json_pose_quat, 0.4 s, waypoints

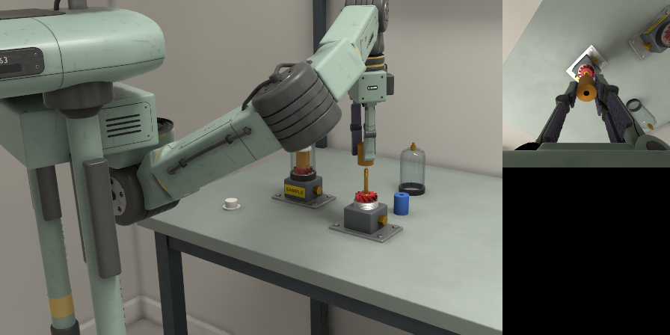R 636 -112 165, 0 -1 -100, 47 88 -1, 28. Base. Camera -176 -1008 511, 50 81 -30, 84 -54 -4
{"arm": {"position": [0.636, -0.112, 0.165], "rotation": [0.001, 0.240, 0.971, -0.004], "gripper": 0.028}, "base": [0.000, 0.000, 0.000]}

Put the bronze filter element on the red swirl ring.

{"arm": {"position": [0.636, -0.113, 0.156], "gripper": 0.024}}
